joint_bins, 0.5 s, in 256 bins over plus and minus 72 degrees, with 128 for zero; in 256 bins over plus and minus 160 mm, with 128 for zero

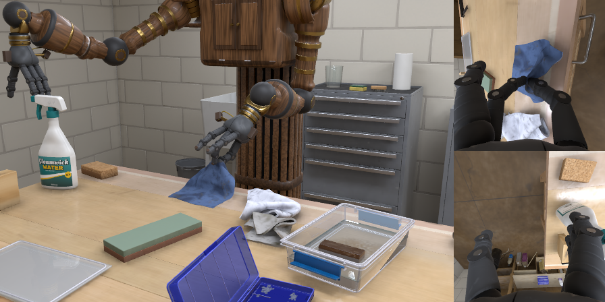R joints 51 23 62 16 -115 -102, 660 -452 257, 0 0 -100, 0 100 0, 126, tips 0 -75 145, 23 74 147, 0 74 147, -23 74 147. L joints -12 -8 117 14 -70 -12, 497 133 83, 58 -32 -75, -79 1 -61, 0, tips 0 6 145, 23 -78 145, 0 -10 147, -23 -89 140. Torso joints 941. Camera 1570 800 436, -83 -49 -25, -51 86 -1

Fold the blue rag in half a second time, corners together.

128 128 129 128 128 128 255 128 128 128 128 128 128 128 128 128 128 128 128 167 131 95 124 89 146 0 128 128 128 128 128 128 128 128 128 128 128 128 128
